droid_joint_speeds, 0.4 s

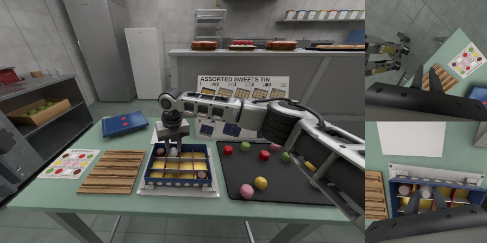R joints 87 11 -88 73 86 -91 51, 496 -11 906, 0 0 -100, 20 -98 0, 32. L joints 98 79 -73 128 107 -108 -19, 308 310 1032, 0 0 -100, 94 34 0, 16. Torso joints 374. Base. Camera 129 -9 1269, 84 -9 -54, -10 -99 0

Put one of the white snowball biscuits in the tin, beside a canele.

[-0.01, 0.00, 0.00, -0.01, -0.01, 0.01, 0.00, 0.73, 0.00, 0.00, 0.00, 0.00, 0.00, 0.00, 0.00, 0.86, 0.000, 0.000, 0.000, 0.000]
